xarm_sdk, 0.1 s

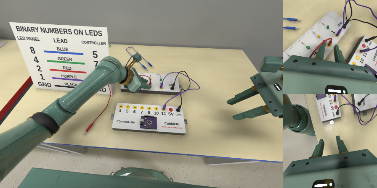R 367 -262 183, 0 35 -94, 100 0 0, 40. L 533 10 67, 34 -62 -71, -88 -48 0, 28. Base. Head 5 56. Camera 193 6 485, 56 5 -83, 9 -100 0
right.set_servo_cartesian([366.8, -261.8, 183.4, -179.9, -20.4, 89.8])
right.set_gripper_position(310)
left.set_servo_cartesian([532.7, 9.6, 67.4, 180.0, -45.2, -61.3])
left.set_gripper_position(217)
base.move(0.0, 0.0, 0.0)
head.move(5.0, 56.0)

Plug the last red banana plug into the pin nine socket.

right.set_servo_cartesian([366.7, -261.7, 183.4, -179.9, -20.4, 89.8])
left.set_servo_cartesian([522.3, 27.2, 82.7, 179.1, -44.0, -60.4])
